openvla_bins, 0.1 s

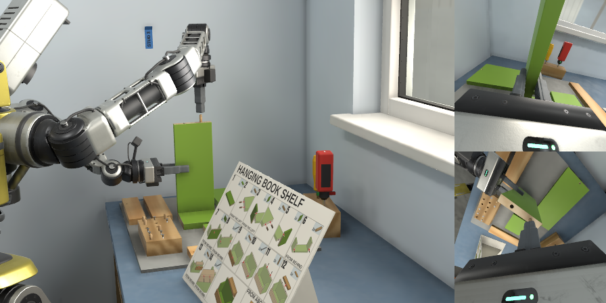R -77 -124 1848, 3 98 21, 45 -20 87, 0. L -125 47 1874, 97 -7 21, 22 20 -95, 18. Base. Camera 613, -3 -98 -22

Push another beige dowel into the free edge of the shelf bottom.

128 128 128 128 128 128 0 128 128 128 128 128 128 0 128 128 128
